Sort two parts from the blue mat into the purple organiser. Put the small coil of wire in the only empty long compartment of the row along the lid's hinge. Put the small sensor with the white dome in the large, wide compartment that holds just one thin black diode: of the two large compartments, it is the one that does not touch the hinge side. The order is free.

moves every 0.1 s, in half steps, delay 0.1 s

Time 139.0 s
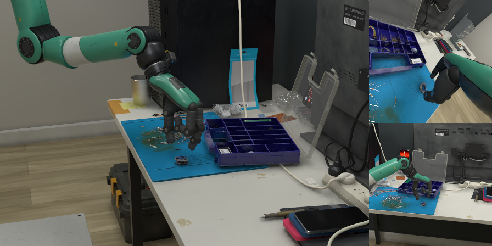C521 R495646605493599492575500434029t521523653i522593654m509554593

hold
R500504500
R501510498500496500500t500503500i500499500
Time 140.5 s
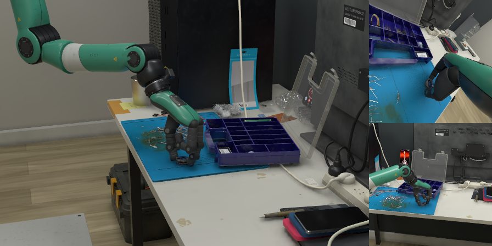C521 R495657604493599492578500438016t522534653i523585655m509555593

Rt500504499i500494499m500499499
R500494500t501508498i501491498m500499496
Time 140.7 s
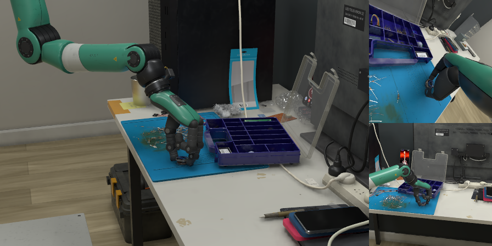C521 R495657604493599492578500438015t521534654i523584655m509555593

R499486502t501510498i501491498
R504472504500498500500t501511498i501491498m500500496
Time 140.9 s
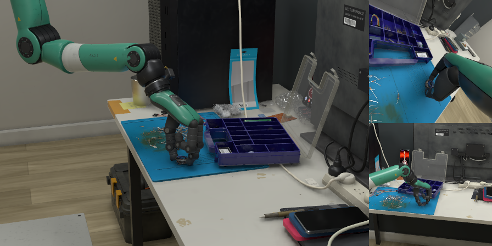C521 R495656604493599492578500438014t521534653i523583655m509554591

R513458511500494500500m500500496
R531450527500488500500m500500496
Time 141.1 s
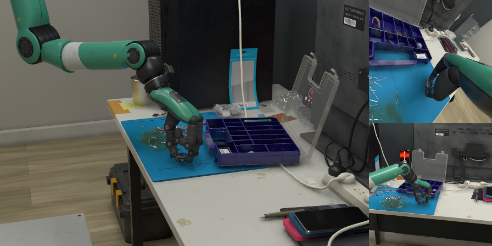C521 R496654605493599492579500438013t521534653i523583655m509554589

R550450543500480500500m500500496
R565462554500474500500
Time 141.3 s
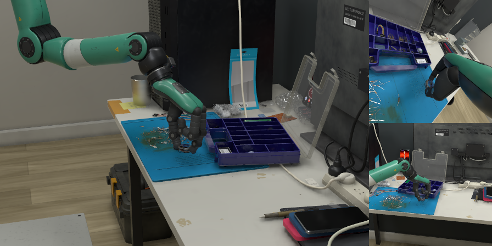C521 R499648608494599491581500442013t521535653i523583655m509554586

R573476561500472500500m500500496
R577488565500470500500
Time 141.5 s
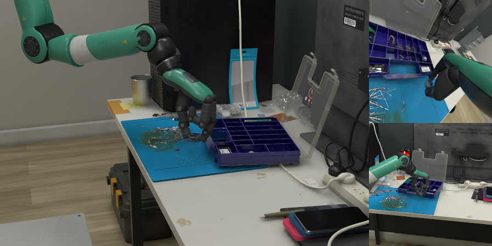C521 R506644614495599490587500450013t521535653i523583655m509554584

R579496566503470499500m500500497
R577500565503470499500m500501498
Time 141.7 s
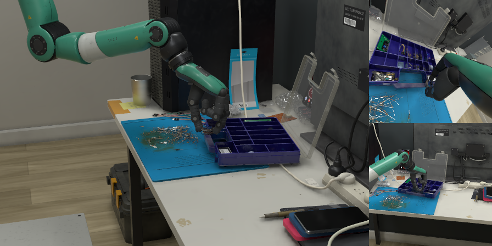C521 R514642621495599489592500460013t521535653i523583655m509554581

R577500565501470498500
R577500565501470498500
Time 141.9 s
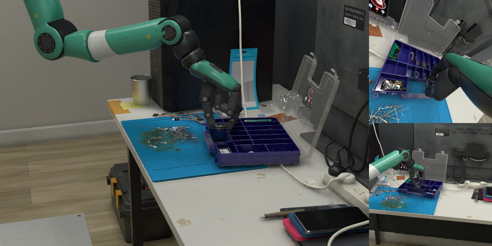C521 R523642628496599489596500471013t521535653i523583655m509554580

R577500565501468498500
R575500564501468498500
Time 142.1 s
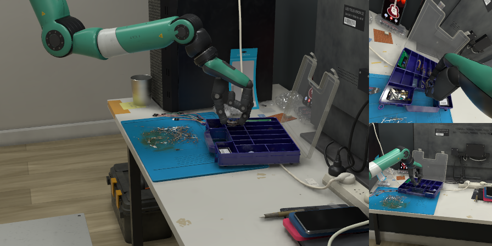C521 R532642635498599489598500482013t521535653i523583655m509555579

R572500562503472499500
R561500553503476499500
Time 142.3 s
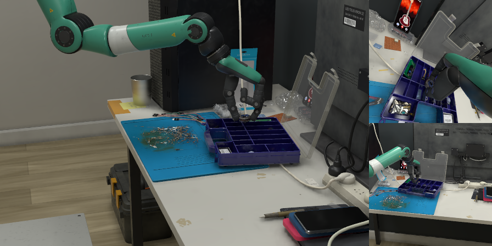C521 R540642643499599488600500495013t521535653i523583655m509555579

R547502539502480496500
R529508523502488496500
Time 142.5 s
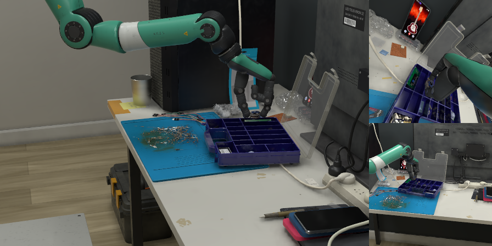C521 R547642649500599489600501504013t521535653i523583655m509555579

R512510508
R502508501
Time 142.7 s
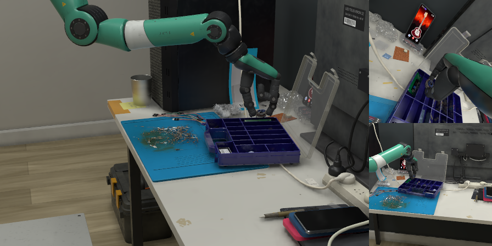C521 R551643652501599489600500510013t521535653i523583655m509555579

hold
hold
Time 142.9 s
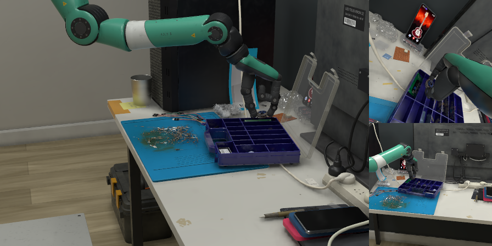C521 R551644652501599489600500510013t521535653i523583655m509555579

R501500498
hold
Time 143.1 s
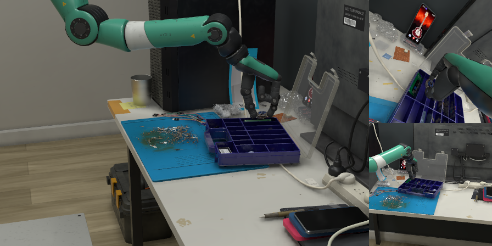C521 R551644652502599490600499510013t521535653i523583655m509555579

R500500500
hold
R500502500499500502500
R503506499
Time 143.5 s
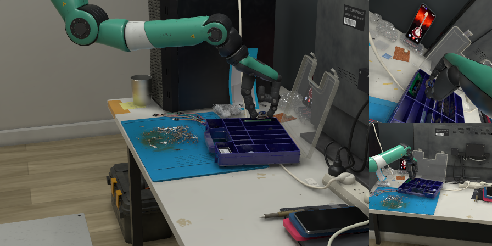C521 R551644652502599490600499509013t521535653i523583655m509555579

R503514499
R500522500
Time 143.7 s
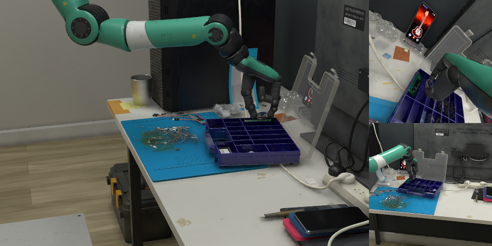C521 R552645652501599489600500510013t521535653i523583655m509555579

R500530500
R500534500
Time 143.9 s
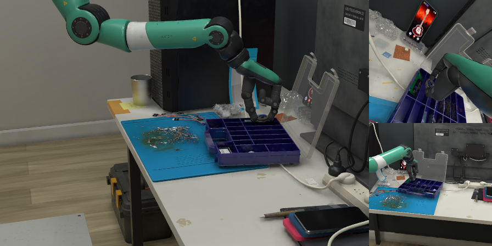C521 R552647652501599489600500509013t521535653i523583655m509555579

R500530500
R500524500t502507498i501493498
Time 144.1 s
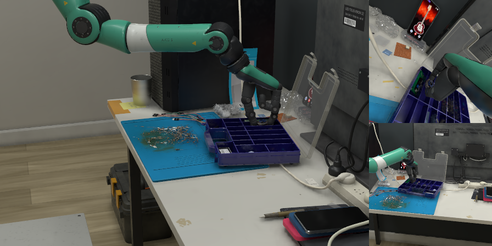C521 R552651652501599489600500509013t521535653i523583655m509555579

R500516500t500502500i500498500
R500508500t500499500i500501500
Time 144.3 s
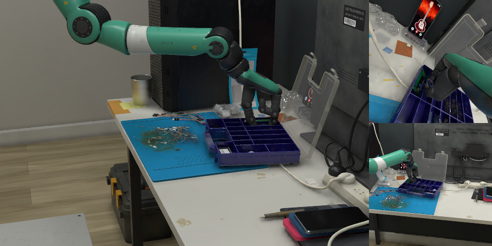C521 R552654652501599489600500510013t521535653i523583655m509555579

Ri500501500
R500500500t500498500i500502500
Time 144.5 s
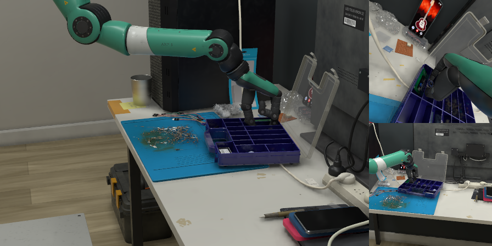C521 R552655652501599489600500510015t521534654i523584655m509555579

Rt500498500i500502500
Rt500495500i500504500m500500502
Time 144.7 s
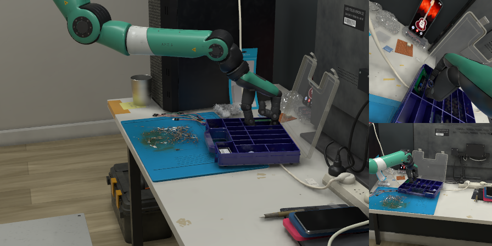C521 R552655652501599489600500510016t521533653i523585655m509555579

Ri500502500m500499507
Rm500498509
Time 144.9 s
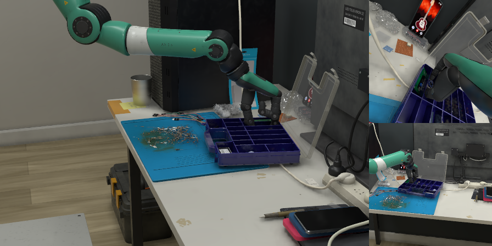C521 R552655652501599489600500510019t521531653i523587655m509555580

R500498500m500499509
R500494500m499501506
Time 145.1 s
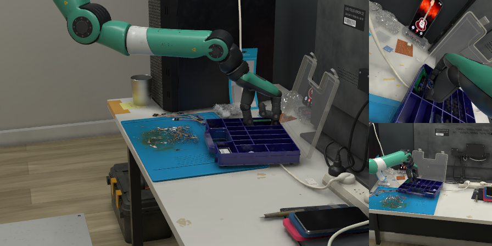C521 R552655652501599489600500510022t521529653i523588655m509554586

R500486500m499501504
R499470502
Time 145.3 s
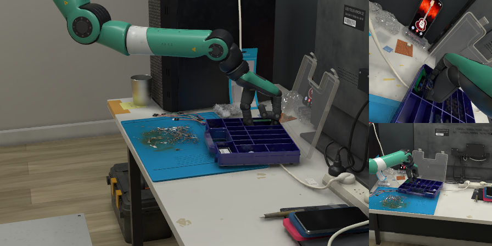C521 R552655652501599489600500510022t521528653i523588655m509554590

R497454501t500498500i499502500
R490444497500500496500t500492500i499507500
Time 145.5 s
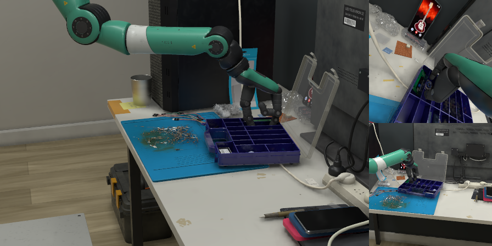C521 R552652652501599489600500509022t521528653i523588655m508554592

R481442493502500487500i499508500
R471442490504498479500
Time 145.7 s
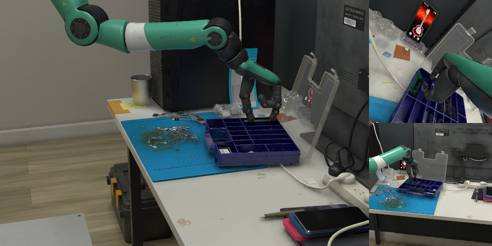C521 R551645652503599489600498509026t521526653i522590655m508554592

R462444488504496475500
R454446484504496470500
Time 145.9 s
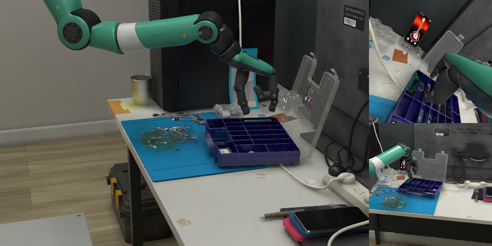C521 R548639651511599490599490510033t521521653i522595655m508554592

R453452483503496468500
R454468484503496468500
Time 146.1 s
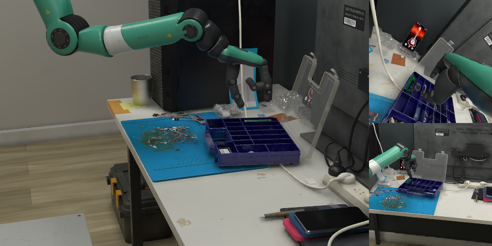C521 R544632649522597492597479511034t521521653i522596655m508554592

R455486487504496469500
R453498486504496469500
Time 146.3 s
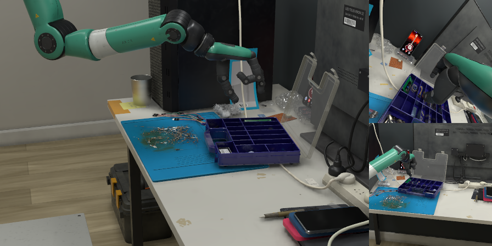C521 R539628648534594493593467513034t521521653i522596655m508554592

R454502484503498468500
R454504484503498468500
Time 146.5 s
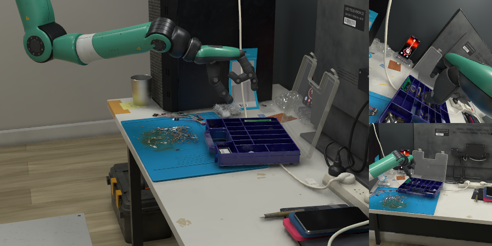C521 R534627646545589495589456514034t521521653i522596655m508554592

R454506484504496469500
R459508484504496470500
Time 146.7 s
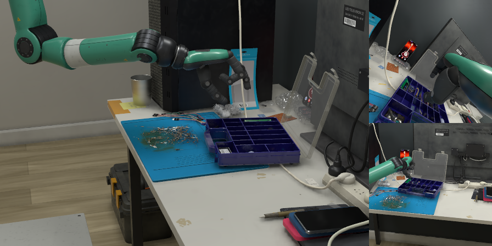C521 R530627645556583496582445514034t521521653i522596655m508554592

R467506486503498477500
R480504490501500485500
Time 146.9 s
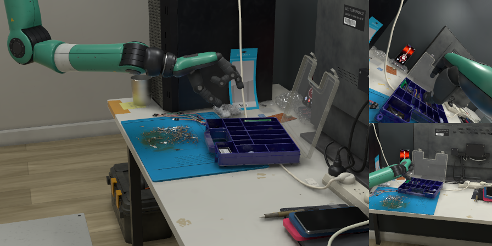C521 R525627643565576499575436514034t521521653i522596655m508554592

R489504495500500491500
hold
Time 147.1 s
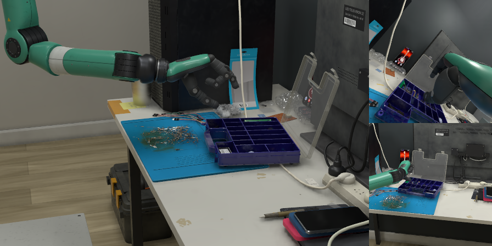C521 R523627642570572499571431514034t521521653i522596655m508554592

hold
hold
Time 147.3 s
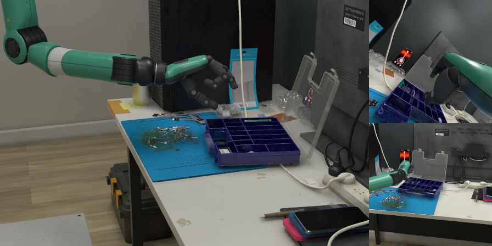C521 R523628642571571499570430514034t521521653i522596655m508554592

hold
hold
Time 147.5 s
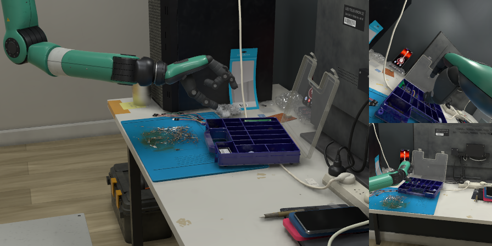C521 R523628642571571499570430514034t521521653i522596655m508554592

hold
hold
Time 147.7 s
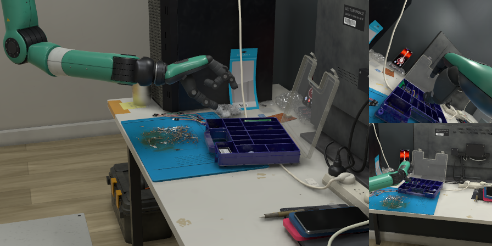C521 R523628642571571499570430514034t521521653i522596655m508554592

hold
hold
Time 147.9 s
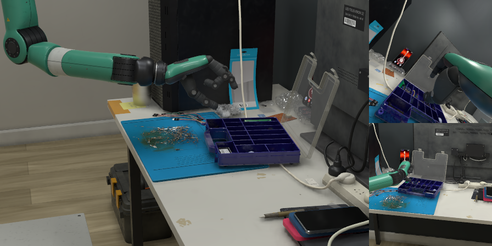C521 R523628642571571499570430514034t521521653i522596655m508554592

hold
hold
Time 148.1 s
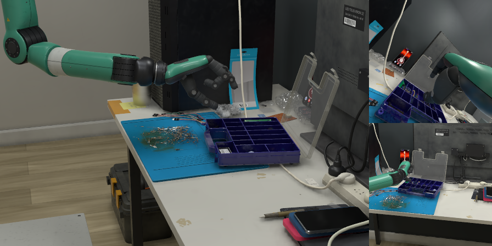C521 R523628642571571499570430514034t521521653i522596655m508554592

done
